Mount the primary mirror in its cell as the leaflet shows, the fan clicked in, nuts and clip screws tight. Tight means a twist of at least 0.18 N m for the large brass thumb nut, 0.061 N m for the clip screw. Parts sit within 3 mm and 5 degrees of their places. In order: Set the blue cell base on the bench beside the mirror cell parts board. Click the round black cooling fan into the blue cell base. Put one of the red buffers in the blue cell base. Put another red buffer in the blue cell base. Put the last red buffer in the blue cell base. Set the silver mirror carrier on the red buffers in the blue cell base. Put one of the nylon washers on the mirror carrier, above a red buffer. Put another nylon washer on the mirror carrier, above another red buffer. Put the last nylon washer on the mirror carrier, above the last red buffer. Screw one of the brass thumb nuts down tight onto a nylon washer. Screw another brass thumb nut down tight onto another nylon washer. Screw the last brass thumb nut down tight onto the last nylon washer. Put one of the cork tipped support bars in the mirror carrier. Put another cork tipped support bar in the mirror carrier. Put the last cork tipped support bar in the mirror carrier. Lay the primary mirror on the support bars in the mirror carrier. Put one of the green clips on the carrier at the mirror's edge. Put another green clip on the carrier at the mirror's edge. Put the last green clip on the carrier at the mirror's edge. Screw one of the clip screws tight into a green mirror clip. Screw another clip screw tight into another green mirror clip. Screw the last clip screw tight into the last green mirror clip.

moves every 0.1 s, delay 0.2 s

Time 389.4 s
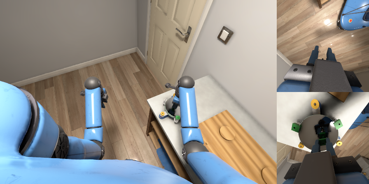C556 R553692353500600499448499415023e553644274 L442695352503600503479504402030e449656274

R483502520501504501500
R492501510
hold
hold
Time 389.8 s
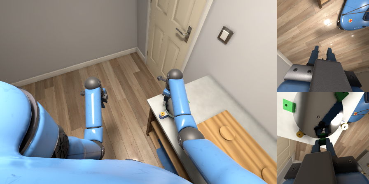C556 R545693362500600500442500418023e550638283 L442695352503600503479504402030e450656273

hold
hold
hold
hold
R500503500
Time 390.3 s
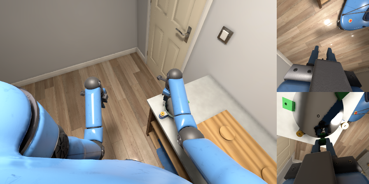C556 R545693363500600500442500418023e550638283 L442695353503600503479504402030e449656274

R500506500
R500506500500501499500
R500505500
R500505500500500500500
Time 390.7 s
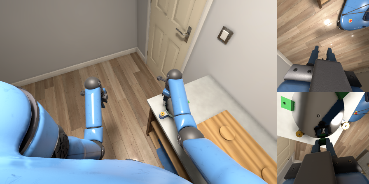C556 R545695363500600500442500418023e550638283 L442695353503600503479504402030e449656274

R500505500
hold
hold
hold
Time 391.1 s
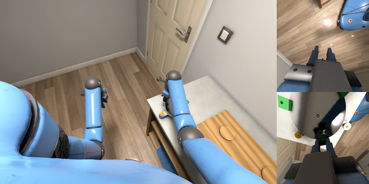C556 R545697363500600500442500419023e550638283 L442695352503600503479504402030e449656274

R500502499
R500503500
R500502500
hold
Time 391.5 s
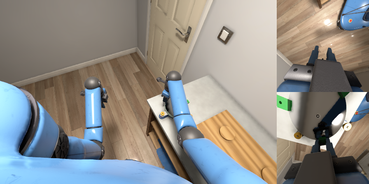C556 R545698363500600500442500419023e550638283 L442695353503600503479504402030e449656274

hold
R500501500500500500514
R500501500500500500510
hold
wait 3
